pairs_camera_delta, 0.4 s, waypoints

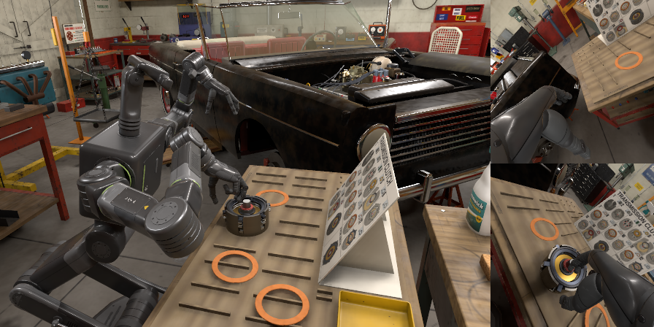R -55 105 1082, 3 92 40, 97 -13 22, 53, tips 15 12 124, 24 78 125, 6 82 125, -10 40 66, -21 39 60. L -99 -214 1483, 3 92 40, -99 -2 11, 96, tips 15 12 123, 21 -106 124, 4 -106 125, -13 -107 122, -28 -104 102. Base. Camera 642, -3 -92 -40

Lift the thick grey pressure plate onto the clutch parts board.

R: position x=+0 y=+10 z=+4 rotation rx=+0.0 ry=+0.0 rz=+0.0 grip=-13 thumb thumb_x=+0 thumb_y=+7 thumb_z=+0 index index_x=+0 index_y=-4 index_z=+0 middle middle_x=+0 middle_y=-7 middle_z=+0 ring ring_x=+0 ring_y=+0 ring_z=+0 little little_x=+0 little_y=+0 little_z=-1 | L: position x=+0 y=+0 z=+0 | base forward=+0 left=+0 turn_left=+0.0
